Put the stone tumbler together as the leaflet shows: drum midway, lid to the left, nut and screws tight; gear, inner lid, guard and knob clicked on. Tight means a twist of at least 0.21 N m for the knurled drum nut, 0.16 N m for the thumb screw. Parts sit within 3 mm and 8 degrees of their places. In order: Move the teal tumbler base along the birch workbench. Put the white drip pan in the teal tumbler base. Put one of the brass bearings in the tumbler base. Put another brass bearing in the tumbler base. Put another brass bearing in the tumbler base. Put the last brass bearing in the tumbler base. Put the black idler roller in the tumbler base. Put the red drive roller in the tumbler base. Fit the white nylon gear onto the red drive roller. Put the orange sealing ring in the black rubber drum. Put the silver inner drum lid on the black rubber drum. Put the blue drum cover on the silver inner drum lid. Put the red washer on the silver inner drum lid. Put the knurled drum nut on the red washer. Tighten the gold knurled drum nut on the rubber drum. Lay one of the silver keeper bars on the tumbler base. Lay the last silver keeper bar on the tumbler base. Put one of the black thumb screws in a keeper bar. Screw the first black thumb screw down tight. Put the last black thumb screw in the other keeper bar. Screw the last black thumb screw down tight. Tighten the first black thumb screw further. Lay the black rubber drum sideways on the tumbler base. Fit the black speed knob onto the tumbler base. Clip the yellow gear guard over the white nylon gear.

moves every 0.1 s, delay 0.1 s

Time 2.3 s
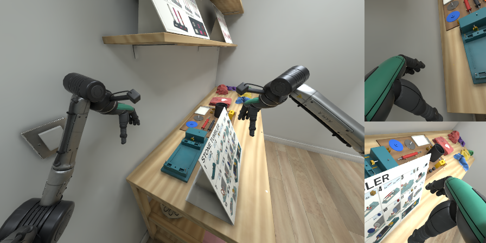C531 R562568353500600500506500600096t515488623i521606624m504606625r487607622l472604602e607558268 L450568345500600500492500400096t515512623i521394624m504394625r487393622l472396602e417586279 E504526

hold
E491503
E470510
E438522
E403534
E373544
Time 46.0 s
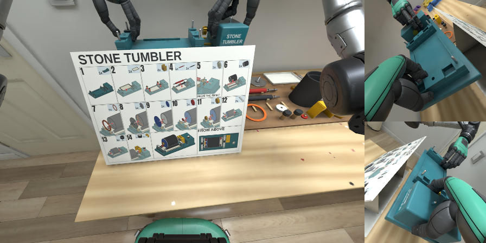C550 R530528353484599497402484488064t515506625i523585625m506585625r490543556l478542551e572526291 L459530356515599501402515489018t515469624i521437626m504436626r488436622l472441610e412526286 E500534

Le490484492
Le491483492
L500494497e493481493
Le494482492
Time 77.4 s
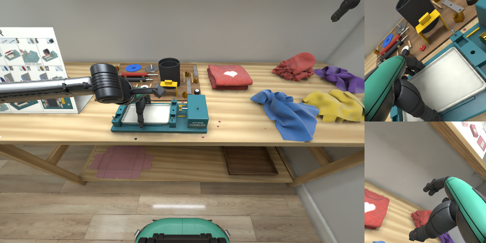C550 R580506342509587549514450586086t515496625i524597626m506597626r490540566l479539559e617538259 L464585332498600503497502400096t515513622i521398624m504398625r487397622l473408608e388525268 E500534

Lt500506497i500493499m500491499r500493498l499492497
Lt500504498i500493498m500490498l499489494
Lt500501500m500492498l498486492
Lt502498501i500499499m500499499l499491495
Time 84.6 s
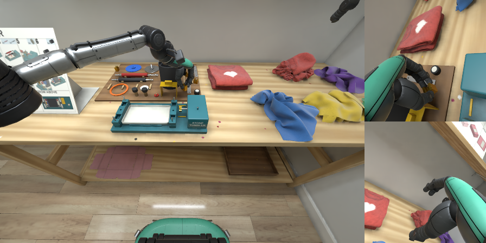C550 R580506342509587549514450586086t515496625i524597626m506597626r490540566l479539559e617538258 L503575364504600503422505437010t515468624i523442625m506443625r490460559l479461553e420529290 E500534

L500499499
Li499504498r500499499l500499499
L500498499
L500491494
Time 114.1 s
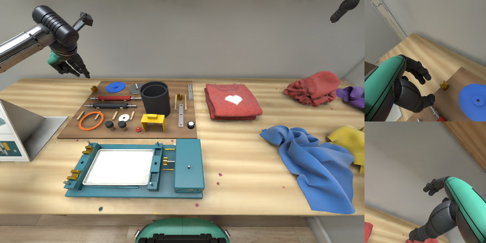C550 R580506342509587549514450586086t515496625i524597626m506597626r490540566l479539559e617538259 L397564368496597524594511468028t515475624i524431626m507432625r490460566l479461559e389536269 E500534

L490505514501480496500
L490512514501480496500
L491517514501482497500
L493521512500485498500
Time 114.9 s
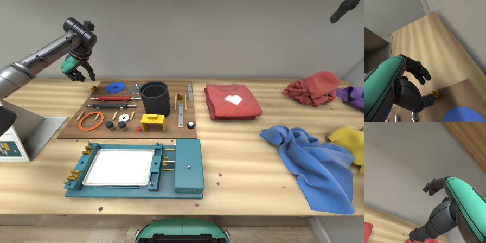C550 R580506342509587549514450586086t515496625i524597626m506597626r490540566l479539559e617538258 L391575377494597524600504507028t515475624i524431626m507432625r490460566l479461559e405538283 E500534

L500500500
hold
hold
L500504500500503500500
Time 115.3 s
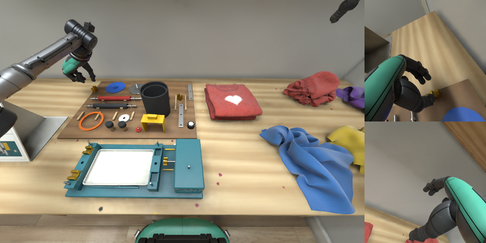C550 R580506342509587549514450586086t515496625i524597626m506597626r490540566l479539559e617538258 L391575377494597524600504507028t515475624i524431626m507432625r490460566l479461559e405538283 E500534

L500510500500505500500
L499516501500506500500
L500518501500505500500
L500519501
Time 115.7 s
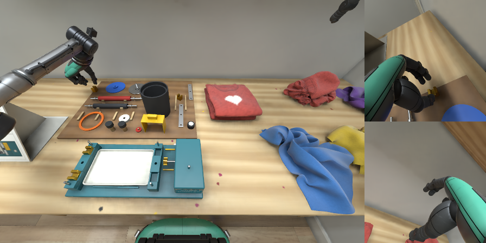C550 R580506342509587549514450586086t515496625i524597626m506597626r490540566l479539559e617538259 L391580377496597524600504501028t515475624i524431626m507432625r490460566l479461559e404540282 E500534

L500516500500501500500
L500511500
L500506500t500497500i500505500m500503500
L500503500t500495500i500507500m500505500
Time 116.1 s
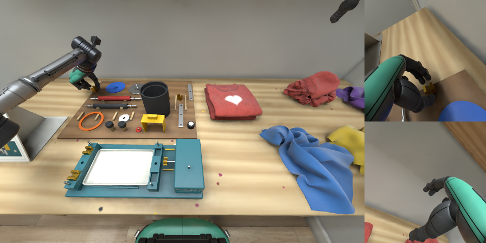C550 R580506342509587549514450586086t515496625i524597626m506597626r490540566l479539559e617538258 L392586377496597524600504499027t515474624i524433626m507432625r490460566l479461559e403543281 E500534

L500502499t500495500i500507500m500505500
Lt500495500i500507500m500506500
Lt500496500i500507500m500506500
Lt500496500i500508499m500506500
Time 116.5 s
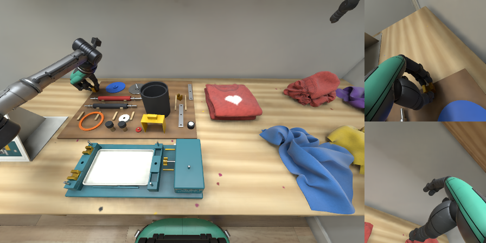C550 R580506342509587549514450586086t515496625i524597626m506597626r490540566l479539559e617538258 L392586377496597524600504499013t515469625i524441626m507440626r490460566l479461559e403543281 E500534

Lt500498500i499503499m500501500
L500500500t501493498i499503498m499502498r500500499
Lt502488496i498504498m499503497r500500497l500500497
L500499500t502487496i499506498m500505498l501500497
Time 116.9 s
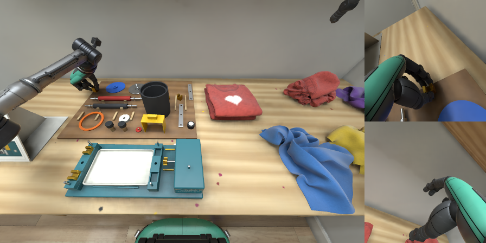C550 R580506342509587549514450586086t515496625i524597626m506597626r490540566l479539559e617538259 L391586377496597524600504499012t515468625i524443626m506441625r490460566l479461559e403543281 E500534

L500496500i499507498r500500497
L500492500r500500497l501499498
L500487500l500500498
L500481499m499505498r500500497l500500498
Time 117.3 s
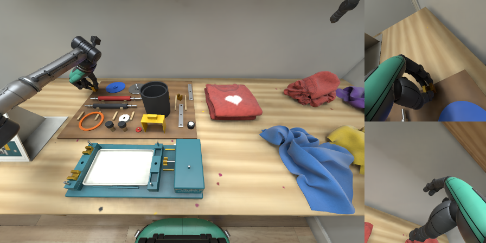C550 R580506342509587549514450586086t515496625i524597626m506597626r490540566l479539559e617538258 L392584377496597524600504499010t515467624i524443626m507441625r490460561l479460555e403542281 E500534

L500477499l500500498e499488501
L500479499r500499497l500499498
L500484500
L500492500
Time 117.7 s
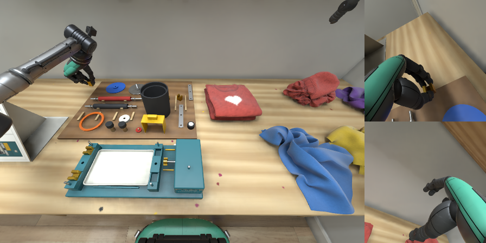C550 R580506343509587549514450586086t515496625i524597626m506597626r490540566l479539559e617538259 L391576377496597524600504499010t515468624i524443626m506441625r490459558l479460553e403539281 E500534

L500496500r500499498l500499498
hold
hold
Lr500498499
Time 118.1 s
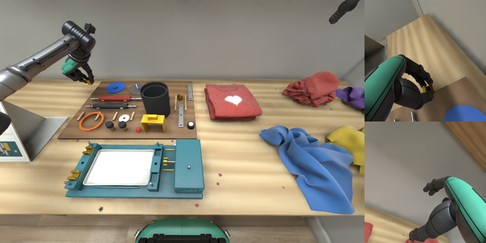C550 R580506343509587549514450586086t515496625i524597626m506597626r490540566l479539559e617538258 L391575377496597524600504499010t515468624i524443626m506441625r490458556l478459551e403538281 E500534

hold
L501500499500501500500
L504499496500504501500
L507497493500508502500
L512496488500513503500
L515495484500517503500
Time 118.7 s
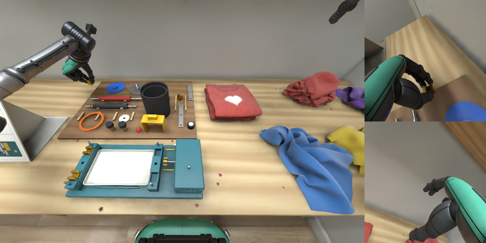C550 R580506343509587549514450586086t515496625i524597626m506597626r490540566l479539559e617538258 L393575375496597524599506492010t515468624i524443626m506441625r490457556l478459551e398539278 E500534

L517495482499520503500
L518494482499520503500
L518495483499520504500
L518495483500520504500
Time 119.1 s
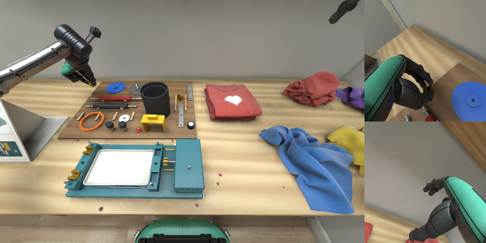C550 R580506343509587549514450586086t515496625i524597626m506597626r490540566l479539559e617538258 L400573369498597525594510469010t515468624i524443626m506441625r490457556l478459551e391540271 E500534

L517495482500520504500e482495479
L517495482499520503500
L518494483499520503500
L518494483499520503500
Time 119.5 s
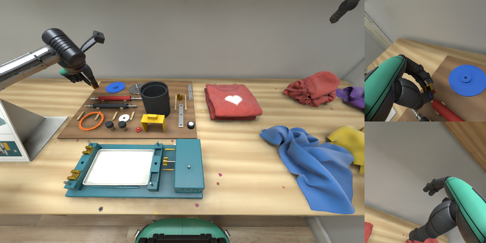C550 R580506342509587549514450586086t515496625i524597626m506597626r490540566l479539559e617538259 L407571362499597525581515444010t515468624i524443626m506441625r490457556l478459551e384538262 E500534

L518495483500520504500
L518495483500520503500t500488497
L518495483500519503500
L517494483499519503500
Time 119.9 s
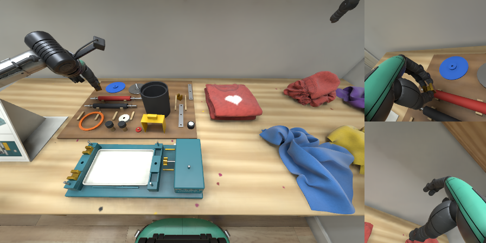C550 R580506342509587549514450586086t515496625i524597626m506597626r490540566l479539559e617538259 L415569354501597525559519421010t514468624i524443626m506441625r490457556l478459551e378537253 E500534

L517495483499520504500
L518495483499520504500
L518495482500520504500
L518494482500520503500
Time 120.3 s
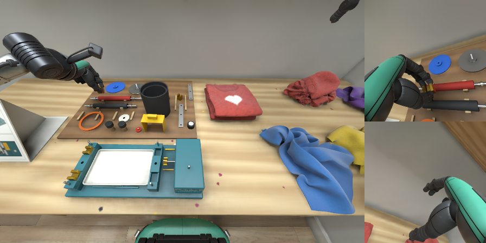C550 R580506342509587549514450586086t515496625i524597626m506597626r490540566l479539559e617538259 L422567348502597523537521410010t514468625i524443626m506441625r490457556l478459551e376536248 E500534

L518494483499520503500
L518495483499520503500
L518495483499520504500t502488496
L517495482500520504500
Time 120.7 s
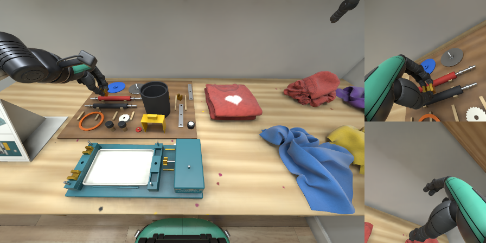C550 R580506342509587549514450586086t515496625i524597626m506597626r490540566l479539559e617538259 L429565341504597522510522403010t514468625i524443626m506441625r490457556l478459551e374534242 E500534

L518495482499520503500
L518496482498520502500
L520497481497520501500
L521498480496519501500
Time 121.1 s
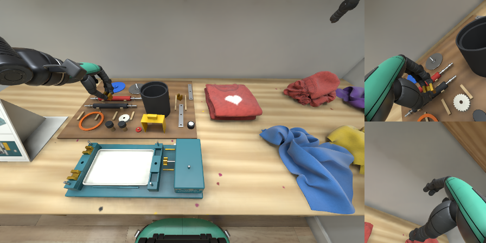C550 R580506342509587549514450586086t515496625i524597626m506597626r490540566l479539559e617538259 L437563333505598519478520405010t514467624i524443626m506441625r490457556l478459551e372533237 E500534

L523499479495519500500
L523499479495520500500
L523500479495520500500
L523500479494519500500e501497506
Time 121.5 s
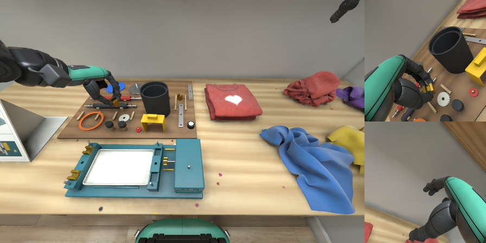C550 R580506342509587549514450586086t515496625i524597626m506597626r490540566l479539559e617538259 L447563324509599512452514413010t514467624i524443626m506441625r490457556l478459551e372533237 E500534

L523500479494519500500
L523499479494520500500
L523500479494520500500
L522500480494520500500
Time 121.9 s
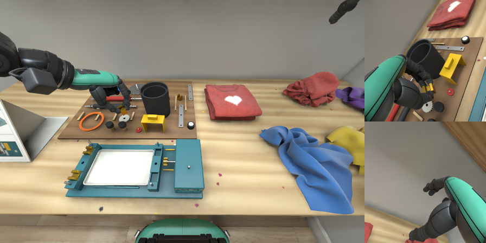C550 R580506343509587549514450586086t515496625i524597626m506597626r490540566l479539559e617538259 L455564316510599503433509426010t514467624i524443626m506441625r490457556l478459551e373532240 E500534

L523499480495519500500
L523499479495519500500
L523500478494519500500
L523500479494520500500
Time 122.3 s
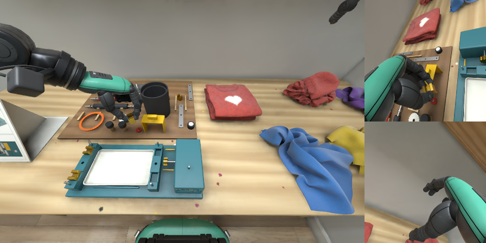C550 R580506343509587549514450586086t515496625i524597626m506597626r490540566l479539559e617538258 L465563307509599492414503450010t514467624i524443626m506441625r490457556l478459551e376534249 E500534

L524500479494520500500
L524500479495519500500
L524500479495519500500
L523500479495519500500e515502524
